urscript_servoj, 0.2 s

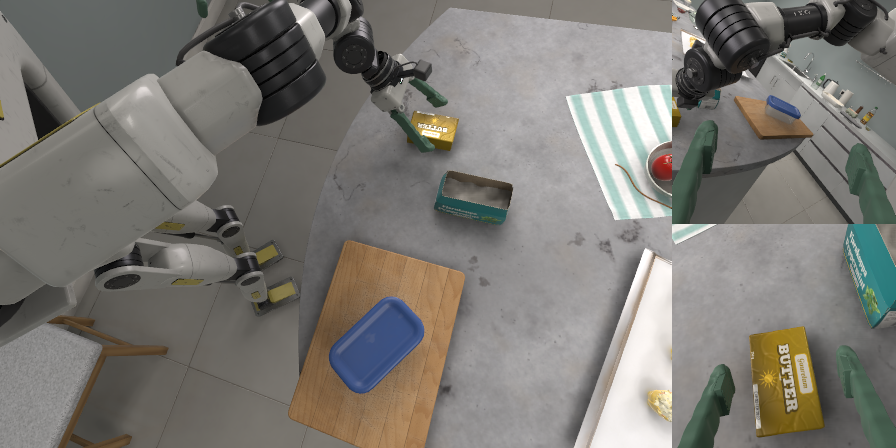R joints 103 -6 -130 60 -72 -15 27, 680 -186 51, 44 -45 -78, -71 -70 1, 100. L joints 44 50 -32 115 -48 30 -104, 433 107 278, 0 -99 -13, -92 -4 38, 124. Torso joints 572. Camera 382 -550 786, 2 34 -94, 88 -45 -15
servoj([1.7956, -0.0977, -2.2665, 1.0514, -1.2567, -0.2693, 0.4656]) # right
rq_move(50) # right
servoj([0.7654, 0.8730, -0.5508, 2.0035, -0.8417, 0.5197, -1.8185]) # left
rq_move(0) # left
set_torso([0.572])

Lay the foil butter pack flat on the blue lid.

servoj([1.7628, -0.1006, -2.2829, 1.0100, -1.2245, -0.2788, 0.4427]) # right
